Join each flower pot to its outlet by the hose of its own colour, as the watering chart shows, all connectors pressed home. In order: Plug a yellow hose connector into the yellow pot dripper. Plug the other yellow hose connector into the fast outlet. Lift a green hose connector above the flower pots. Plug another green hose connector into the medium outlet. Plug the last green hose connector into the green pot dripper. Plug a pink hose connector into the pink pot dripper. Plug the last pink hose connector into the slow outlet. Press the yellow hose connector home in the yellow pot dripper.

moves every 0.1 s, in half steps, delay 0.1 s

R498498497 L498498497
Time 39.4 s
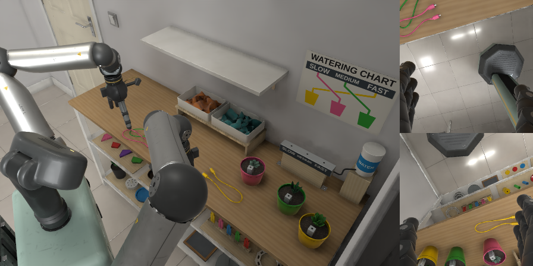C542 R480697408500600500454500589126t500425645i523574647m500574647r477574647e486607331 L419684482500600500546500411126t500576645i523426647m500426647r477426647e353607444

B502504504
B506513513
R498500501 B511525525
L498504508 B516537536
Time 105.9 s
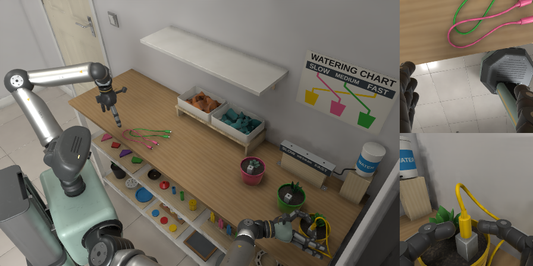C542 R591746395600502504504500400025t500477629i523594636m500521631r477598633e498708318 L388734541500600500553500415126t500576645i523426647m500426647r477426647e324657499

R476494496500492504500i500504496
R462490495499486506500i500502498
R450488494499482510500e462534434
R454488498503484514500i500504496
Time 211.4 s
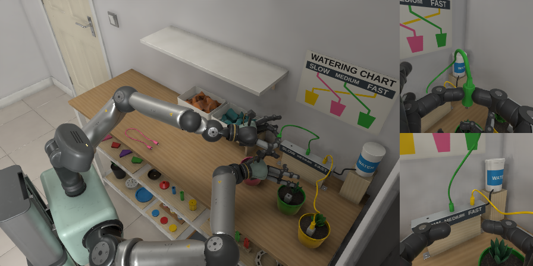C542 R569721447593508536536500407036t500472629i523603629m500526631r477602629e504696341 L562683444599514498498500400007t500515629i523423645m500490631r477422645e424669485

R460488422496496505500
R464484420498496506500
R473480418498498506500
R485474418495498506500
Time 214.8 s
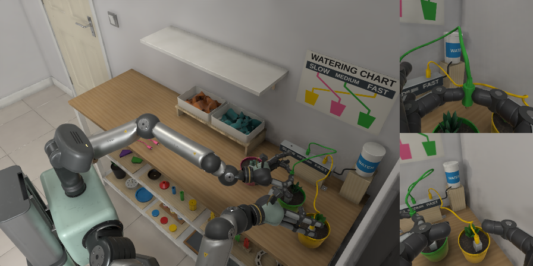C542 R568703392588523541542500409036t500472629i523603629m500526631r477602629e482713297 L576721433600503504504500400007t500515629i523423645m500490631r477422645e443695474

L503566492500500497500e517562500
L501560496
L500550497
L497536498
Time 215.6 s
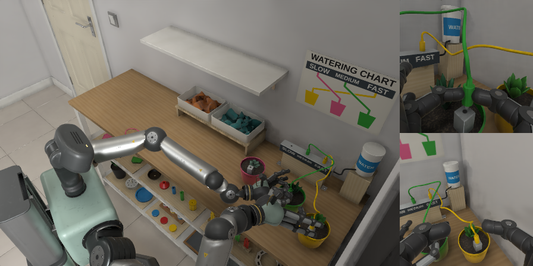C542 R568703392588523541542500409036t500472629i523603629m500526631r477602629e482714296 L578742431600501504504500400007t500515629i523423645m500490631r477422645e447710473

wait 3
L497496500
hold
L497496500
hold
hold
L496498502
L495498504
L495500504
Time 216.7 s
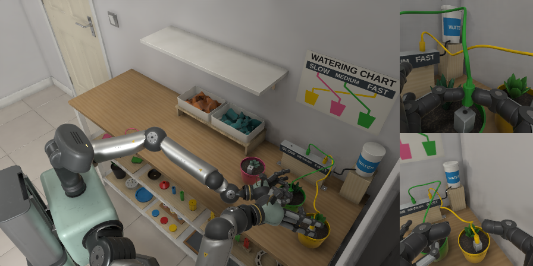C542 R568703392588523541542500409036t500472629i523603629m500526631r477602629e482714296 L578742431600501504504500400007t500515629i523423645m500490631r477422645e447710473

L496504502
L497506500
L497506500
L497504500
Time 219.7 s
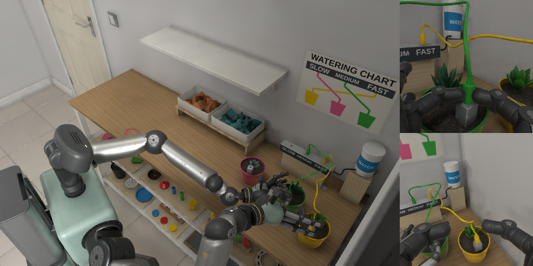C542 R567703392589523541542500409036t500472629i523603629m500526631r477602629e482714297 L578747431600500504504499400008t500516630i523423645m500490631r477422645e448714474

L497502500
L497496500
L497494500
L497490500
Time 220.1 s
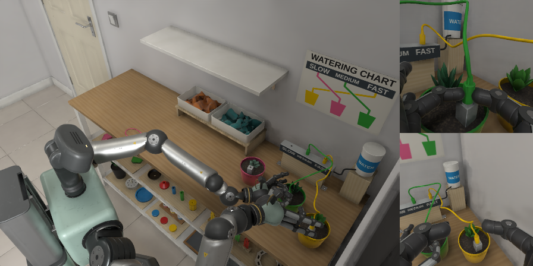C542 R568703392588523541542500409036t500472629i523603629m500526631r477602629e482714297 L578747431600501504504500400008t500516630i523423645m500490631r477422645e447714474

L497488500
L497488500
hold
hold
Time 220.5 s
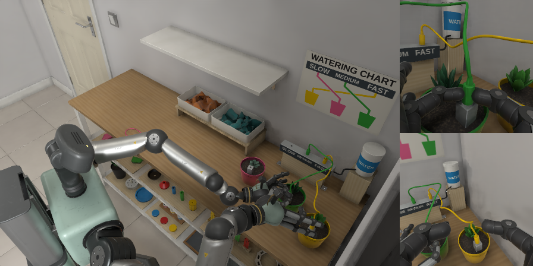C542 R568703392588523541542500409036t500472629i523603629m500526631r477602629e482714297 L578746431600501504504500400008t500515630i523423645m500490631r477422645e447713474

hold
L494492501
hold
hold
L496496499
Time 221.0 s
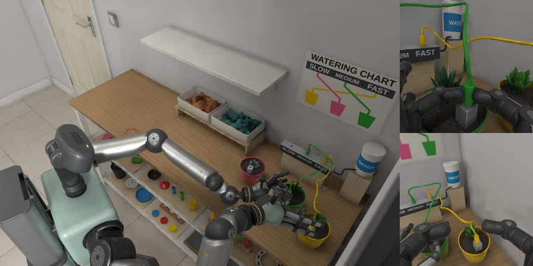C542 R568703392588523541542500409036t500472629i523603629m500526631r477602629e482714297 L578745431600501504504500400008t500515630i523423645m500490631r477422645e447713474

L496498499
L496500502
L496502502
hold
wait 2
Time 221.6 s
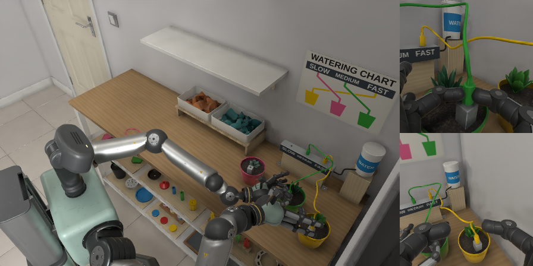C542 R568703392589523541542500409036t500472629i523603629m500526631r477602629e482714297 L578746431600501504504500400008t500516630i523423645m500490631r477422645e447713474

hold
L497498500
L499494502
L498490503
L498486503
hold
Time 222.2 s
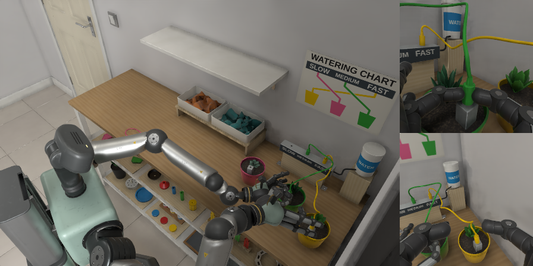C542 R568703392588523541542500409036t500472629i523603629m500526631r477602629e482714297 L578745432600501504504500400008t500516630i523423645m500490631r477422645e447713474

hold
hold
hold
L496496499
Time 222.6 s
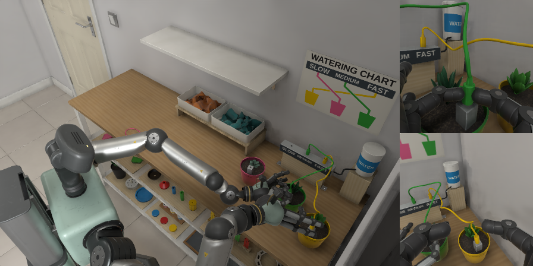C542 R568703392588523541542500409036t500472629i523603629m500526631r477602629e482714297 L578744432600501504504500400008t500516630i523423645m500490631r477422645e447713474

L497504500
L497512500
L497512500
L497512500
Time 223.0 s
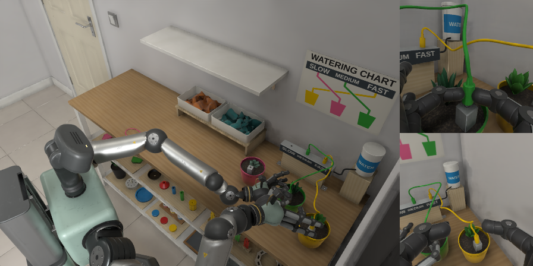C542 R568703392589523541542500409036t500472629i523603629m500526631r477602629e482714297 L578745431600501504504500400008t500516630i523423645m500490631r477422645e447713474

L497512500
hold
hold
hold
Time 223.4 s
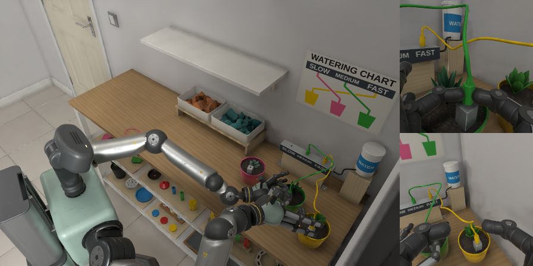C542 R568703392589523541542500409036t500472629i523603629m500526631r477602629e482714297 L578745431600500504504499400008t500516630i523423645m500490631r477422645e447714474

L497512500
L497514500
L497516500
L497514500
L497516500
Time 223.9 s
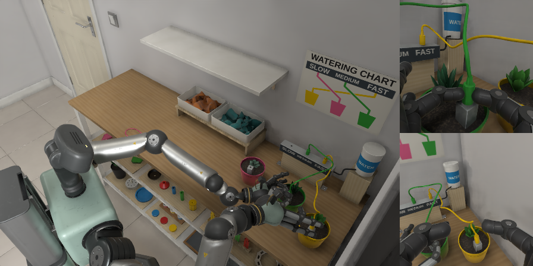C542 R568703392588523541542500409036t500472629i523603629m500526631r477602629e482714297 L578746431600500504504499400008t500516630i523423645m500490631r477422645e448714474

L497516500
hold
hold
L497518500t500486492m500522483
Lt500486491m500523482
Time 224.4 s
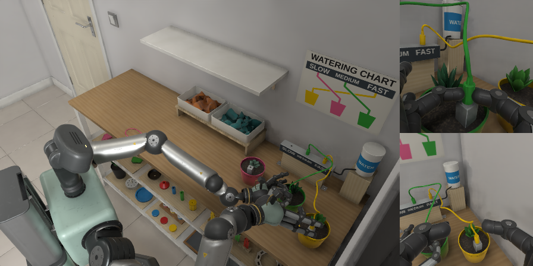C542 R567703392589523541542500409036t500472629i523603629m500526631r477602629e482714297 L578747431600500504504499400008t500516630i523423645m500490631r477422645e448714474

L498520499t500485491e503518500
L497522500
L497524500
hold
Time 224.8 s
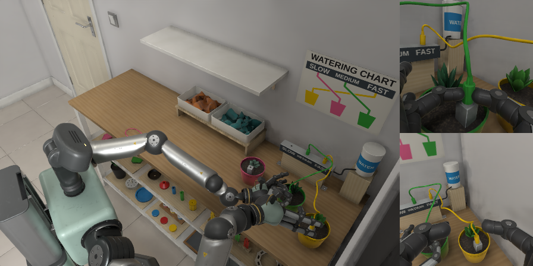C542 R567703392589523541542500409036t500472629i523603629m500526631r477602629e482713296 L578747431600500504504499400008t500515630i523423645m500490631r477422645e448716474

L497524500
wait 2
L498520499t500486491m500521485
L498516499t500487491m500520486
L497512500t500488492m500519487
L499508502
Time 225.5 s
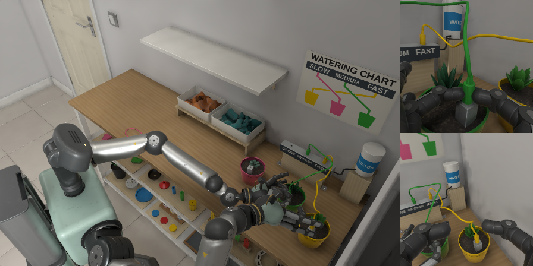C542 R567703392589523541542500409036t500472629i523603629m500526631r477602629e482713296 L578747431600500505505499400008t500515629i523423645m500490631r477422645e448716474

L499504502m500518488
L497502500t500489493
L497500500
L497498500
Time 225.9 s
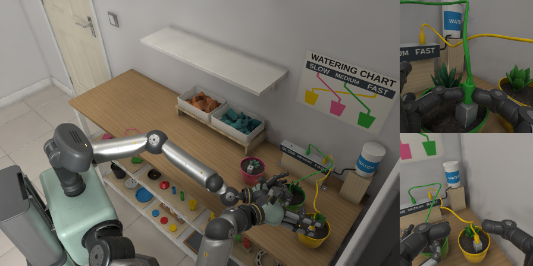C542 R568703392588523541542500409036t500472629i523603629m500526631r477602629e482713296 L578747431600501504504500400008t500515629i523423645m500490631r477422645e448715474

Lm500517488
hold
hold
L499496502
hold
L499494502
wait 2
L496498502
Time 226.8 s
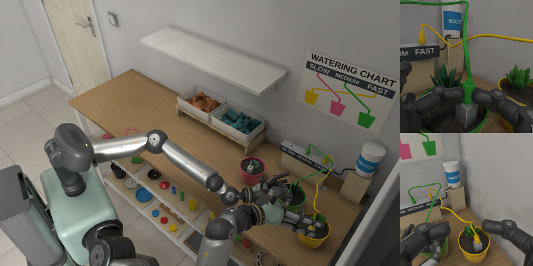C542 R568703392588523541542500409036t500472629i523603629m500526631r477602629e482713296 L578747431600501504504500400008t500515629i523423645m500490631r477422645e448714474

L496500502t500492495m500513491
Lt500497499m500505498
Lt500501500m500500501
Lm500499500
Lt500501500m500499500
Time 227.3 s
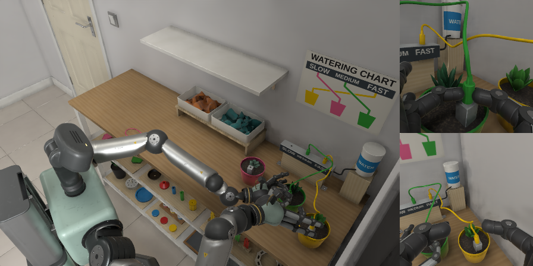C542 R568703392589523541542500409036t500472629i523603629m500526631r477602629e482713296 L578747431600501504504500400010t500517630i523423645m500489631r477422645e448715475

Lt500501500m500498500
Lt500503500i500497499m500496500r500497499
Lt500507499i500490495m500490499r500490495
Lt500511500i500486493m500489499r500486492
Lt500512500i500486492m500489499r500483489
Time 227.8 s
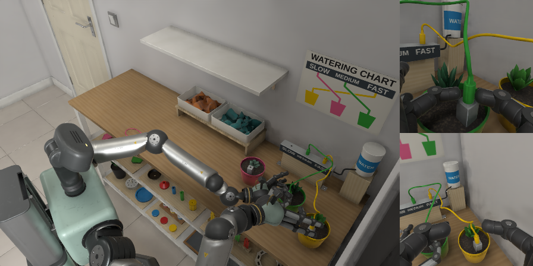C542 R568703392588523541542500409036t500472629i523603629m500526631r477602629e482713296 L578747432600501504504500400023t500522629i523415641m500482631r477414641e448715475

Lt500506501i500487492m500493500r500485489
Lt500501500i500489492r500489492
Li500491493r500494495
Lr500497497
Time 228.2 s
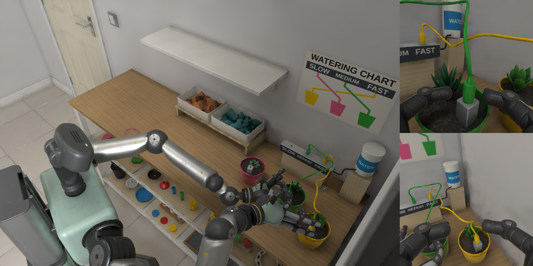C542 R568703392588523541542500409036t500472629i523603629m500526631r477602629e482713296 L578747431600501504504500400035t500528629i523401632m500475630r477399631e448715475

Li500497497
Lr500499499
hold
hold
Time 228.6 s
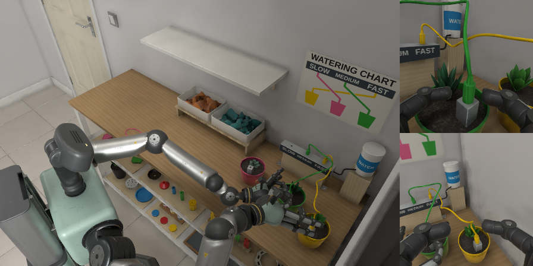C542 R568703392588523541542500409036t500472629i523603629m500526631r477602629e482713296 L578747431600501504504500400034t500527629i523398630m500475630r477398629e448715475

L486490499t500501500m500499500
L474482498t500502500m500498500
L457474498
L441470499500500503500
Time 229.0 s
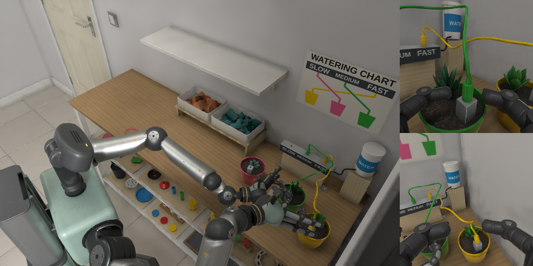C542 R568703392588523541542500409036t500472629i523603629m500526631r477602629e482713296 L573744431600501504504500400037t500528629i523398629m500474631r477398629e446710479

L428466504501502513500t500502500m500498500
L417466512500504524500t500501500m500499500
L414466519499506529500t500503500m500497500
L414468524500506530500t500501500m500499500
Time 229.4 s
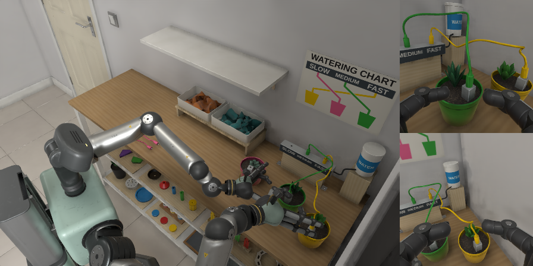C542 R568703392588523541542500409036t500472629i523603629m500526631r477602629e482713296 L558738433599513502502500400039t500529629i523398629m500472631r477398629e442704490

L416472528500506530500t500503500m500497500
L415474532499506532500t500501500m500499500
L419480540499506532500t500503500m500497500
L426486548499504532500t500501500m500499500
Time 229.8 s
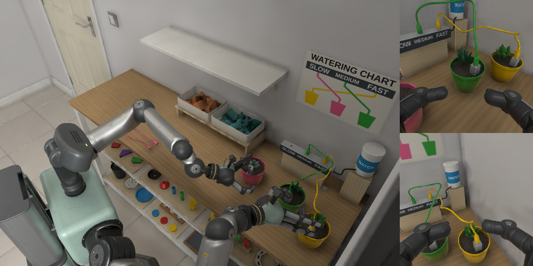C542 R568703392588523541542500409036t500472629i523603629m500526631r477602629e481713296 L539733440593536497496500400044t500531629i523398629m500470631r477398629e431697507

L430492556497494528500t500503501m500497501
L432496560495484524500t500501500m500499500
L437498560496478519500t500504503m500497503
L438498561497476518500e474470508
